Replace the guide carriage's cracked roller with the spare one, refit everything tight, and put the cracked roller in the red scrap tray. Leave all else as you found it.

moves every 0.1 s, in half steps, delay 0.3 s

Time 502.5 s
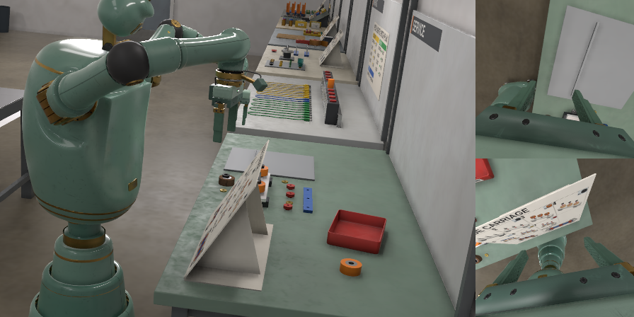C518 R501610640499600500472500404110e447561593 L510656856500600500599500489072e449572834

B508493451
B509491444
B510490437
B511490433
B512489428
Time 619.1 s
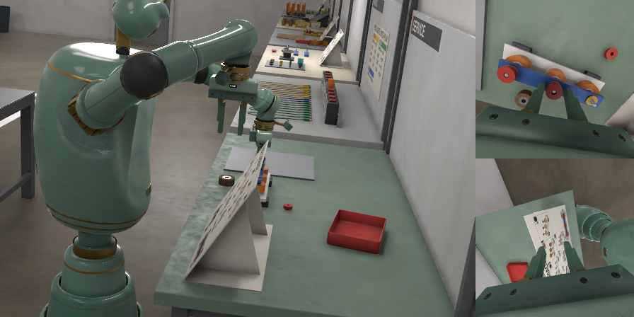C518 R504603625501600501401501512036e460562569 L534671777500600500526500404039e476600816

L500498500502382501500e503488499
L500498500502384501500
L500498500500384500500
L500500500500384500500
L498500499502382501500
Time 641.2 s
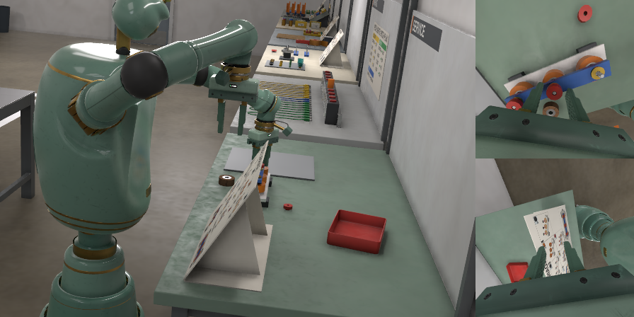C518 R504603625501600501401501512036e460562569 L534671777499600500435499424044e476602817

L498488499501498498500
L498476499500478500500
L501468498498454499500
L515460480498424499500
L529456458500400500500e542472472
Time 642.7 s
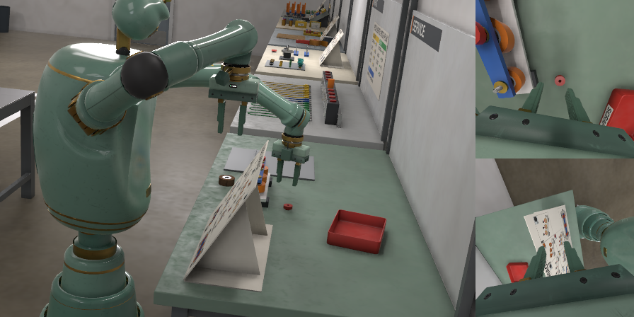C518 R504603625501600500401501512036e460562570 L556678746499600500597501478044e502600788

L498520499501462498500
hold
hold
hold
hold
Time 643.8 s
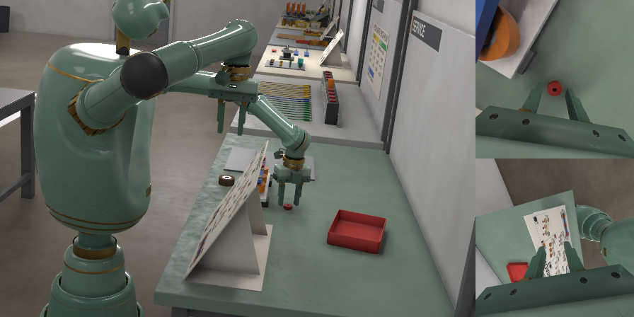C518 R504603625501600501401501512036e460562569 L558692745500600500595500530044e504607784

hold
hold
L500498500500500500475
hold
hold
hold
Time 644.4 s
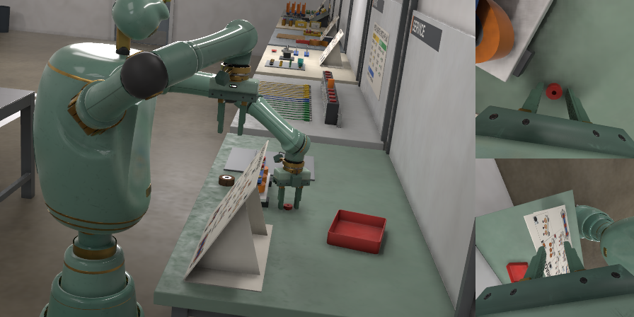C518 R504603625501600501401501512036e460562569 L558694745501600500595499530042e504607783

hold
L499490502
L499478502500496500500
L499462502500476500500
L495448502502450501500
L490434504499422502500
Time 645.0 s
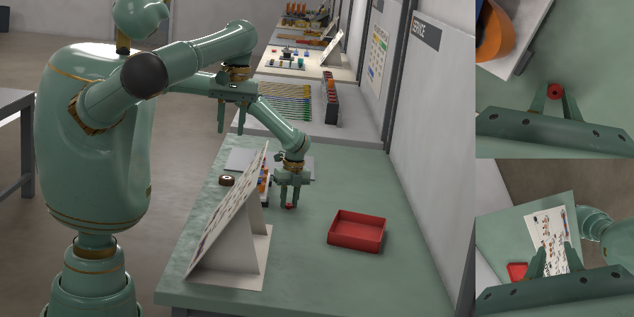C518 R504603625501600501401501512036e460562569 L558692745501600500595499531029e504606783

L483426508499398502500e491436520
L471428512499388502500e485430524
L462432512499386502500e480432526
L452438516499386502500e473440532
L443448521501386503500e465454542
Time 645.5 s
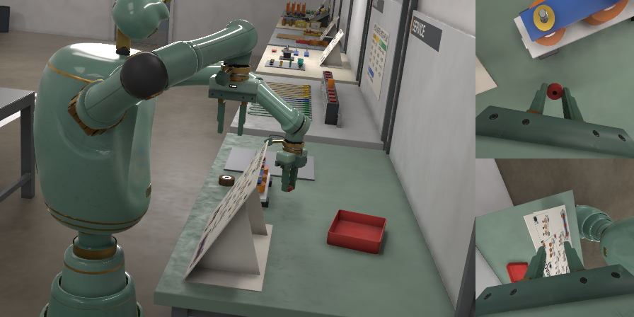C518 R504603625501600501401500512036e460562569 L555675747501600500546499589029e502592789

L440458524501386503500e458480552
L438470524499386502500e457492549
L443488521499386502500e462496543
L451502518499388502500e473496528
L464514513500410500500
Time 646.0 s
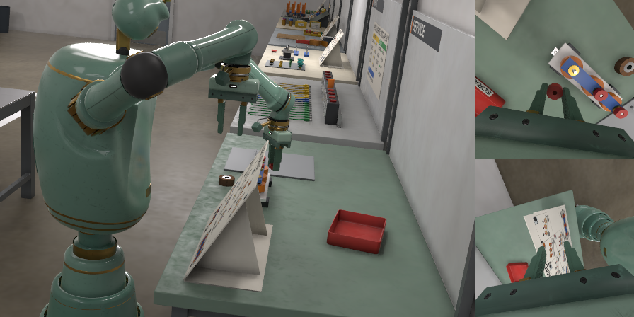C518 R504603625501600501401500512036e460562569 L541662752500600500444500583029e492582801

L479522508500436500500
L490522504500464500500
L497516501
L500508500
hold
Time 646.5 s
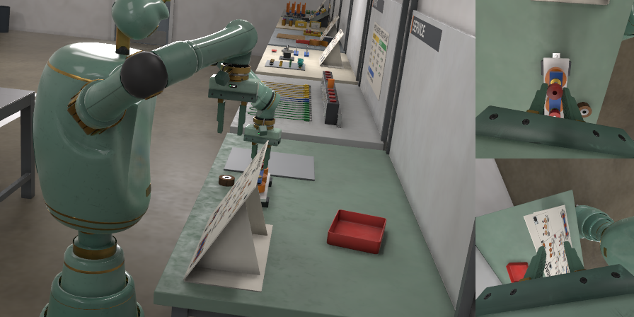C518 R504603625501600501401500512036e460562569 L533665756500600500403500525029e488582805

hold
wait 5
L497502501
L497504501
L497508501
L499510502
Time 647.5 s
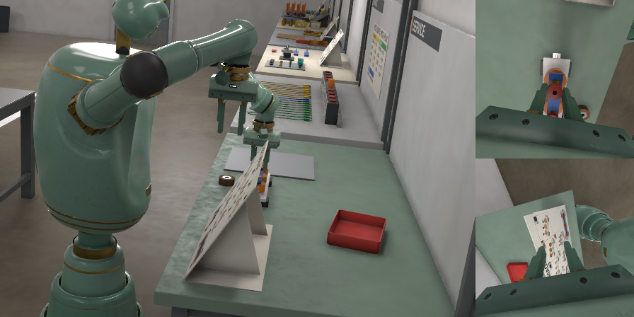C518 R504603625501600501401501512036e460562569 L533667756500600500403500524029e488582805

L499510502
L500510500
L500510500
L498510499
L500498500
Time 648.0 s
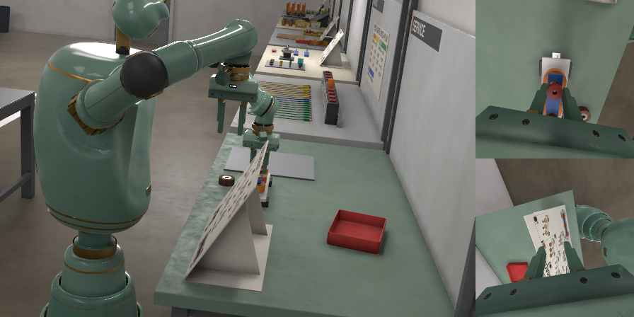C518 R504603625501600501401501512036e460562569 L532670756500600500403500524029e488584805

hold
hold
hold
hold
hold
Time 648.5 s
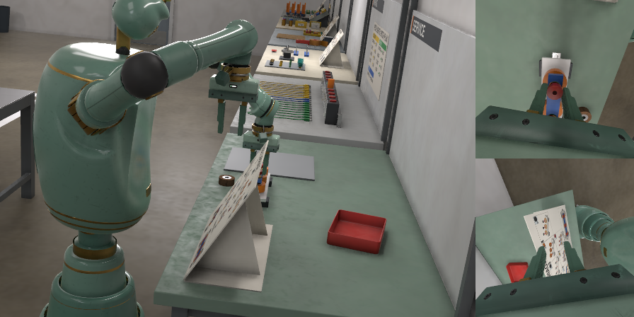C518 R504603625501600501401501512036e460562569 L532670756500600500403500524029e488584805

L499500497500548500500
L498500499500596500500e496532509
L498500499500614500500
L498500499500616500500
L498500499500616500500
L498500499502616501500
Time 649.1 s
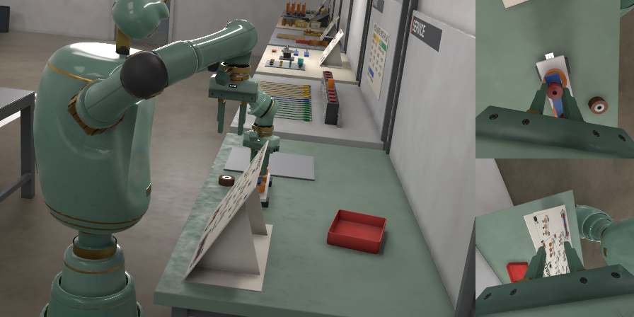C518 R504603625501600501401501512036e460562569 L532670756500600500432500573029e487588807

L498500499502616501500
L498500499500614500500
L498500499500616500500
L498500499500616500500
L498500499500616500500
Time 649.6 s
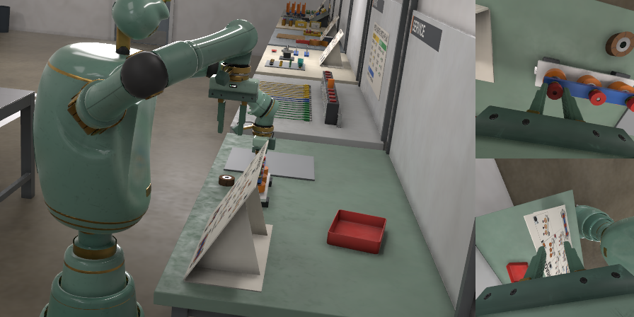C518 R504603625501600501401501512036e460562569 L532670755500600500533500594029e487593808

L498500499500614500500e500506500
L498500499500614500500
L498500499501616498500
L498500499500616500500
L498500499500614500500
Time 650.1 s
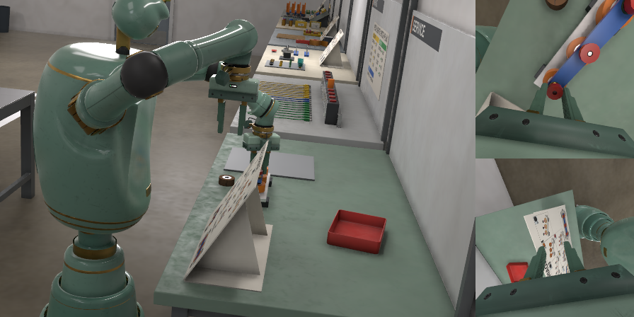C518 R504603625501600501401501512036e460562569 L532670755500600500599500513029e486596809

L498500499501614498500
L498500499500616500500
L498500499500616500500e497508503
L498500499500614500500
L498500499500616500500
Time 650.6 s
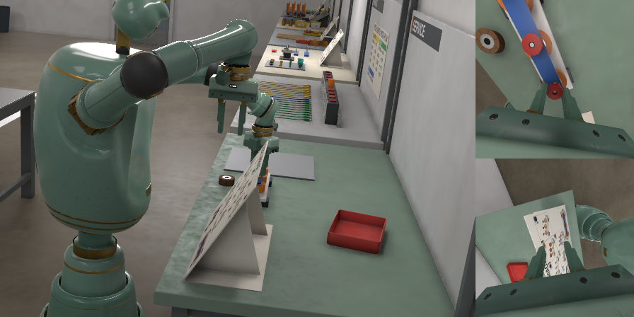C518 R504603625501600501401501512036e460562569 L532670756500600500557500418029e485601809

L498500499500616500500
L499500497500618500500
L499500497500616500500e500506500
L499500497500614500500
L498500499500598500515
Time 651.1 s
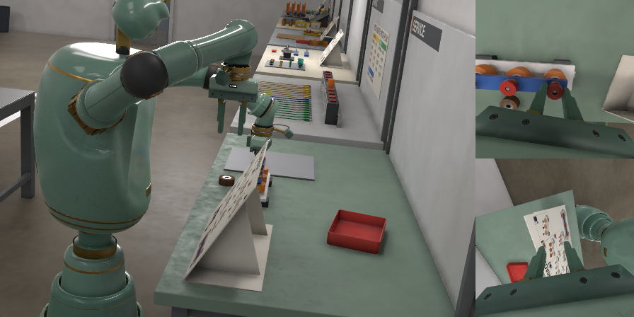C518 R504603625501600501401501512036e460562569 L532670756500600500453500412029e485604810

L498500499500518500510
L500500500500432500500
L500498500500390500500
L498498499500382500500
L498498499500384500500
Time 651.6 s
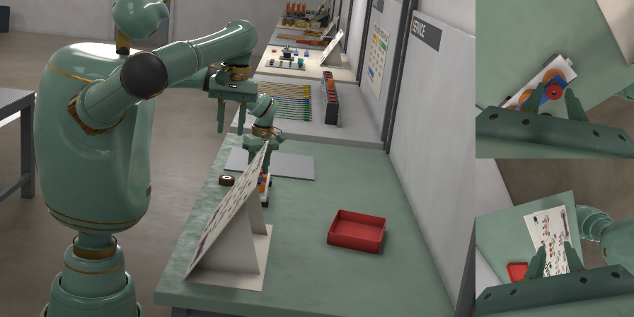C518 R504603625501600501401501512036e460562569 L532670756500600500424500435039e485604810

L500498500500382500500e503482499
L500498500500384500500
L500500500500384500500
L500500500500382500500
L500500500500382500500
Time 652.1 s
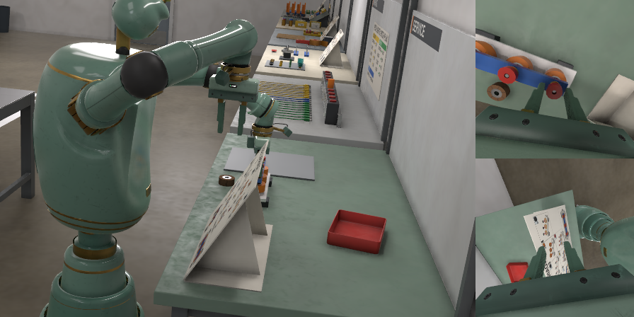C518 R504603625501600501401501512036e460562569 L532670756500600499524499403039e485601809

L500498500500384500500
L499500502500384500500e503482497
L500498500500382500500
L498498499500384500500
L498500499500384500500
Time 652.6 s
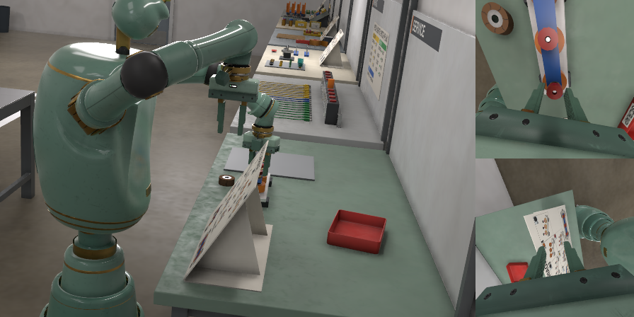C518 R504603625501600501401501512036e460562569 L532670755501600500598499479039e486598809

L498500499500382500500
L498500499499382502500
L500498500500384500500e503482497
L500498500500384500500
L498498499500384500500
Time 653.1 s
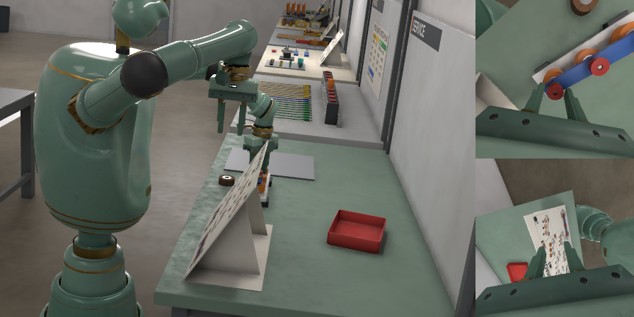C518 R504603625501600501401501512036e460562569 L532670755500600500562499578039e487595808

L498500499500384500500
L498500499500384500500
L500498500498384499500
L500498500498384499500e502478494
L500498500500382500500
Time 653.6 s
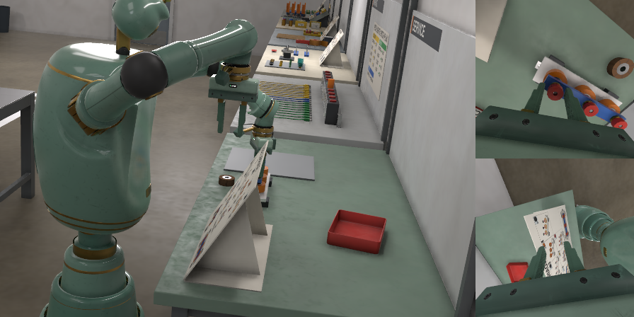C518 R504603625501600501401501512036e460562569 L532670755500600501458499591039e488591807

L500498500500400500480
L500500500500482500500
L500500500500568500500
L500500500500610500500
L500500500500620500500
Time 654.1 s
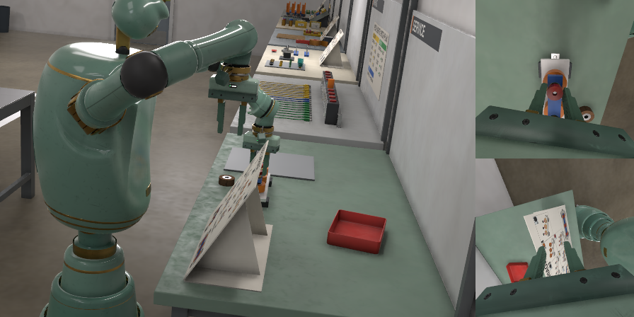C518 R504603625501600501401501512036e460562569 L532670756499600500406499534029e488587806

L500500500500620500500
L502500501500622500500
L503500499500622500500
L503500499500620500500e499510502
L503498499500618500500
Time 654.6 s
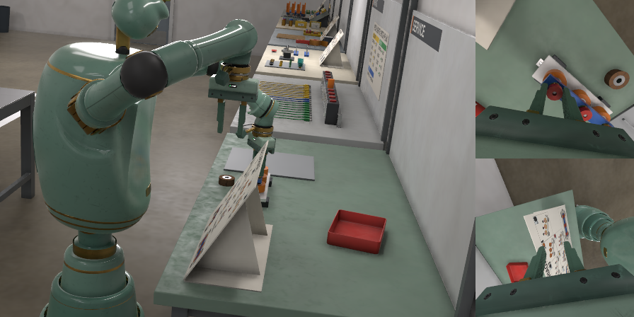C518 R504603625501600501401501512036e460562569 L532670755500600501484499599029e487592808

L503498497500618500500
L502498496500618500500
L502498496498620499500
L500500496498620499500
L500500496498620499500e497508503
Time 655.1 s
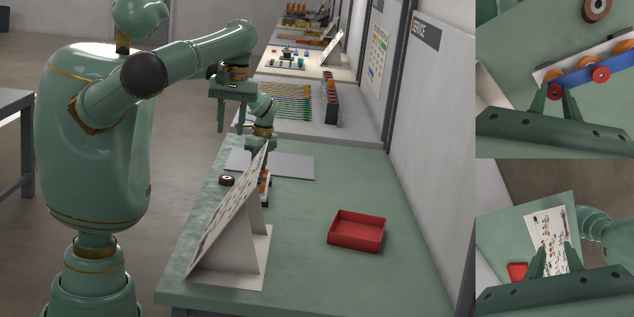C518 R504603625501600500401501512036e460562569 L532670756500600501581499559029e486595808

L500500496498620499500
L500498496500620500500
L498498495500618500500
L498498495499618502500
L498498495499620502500
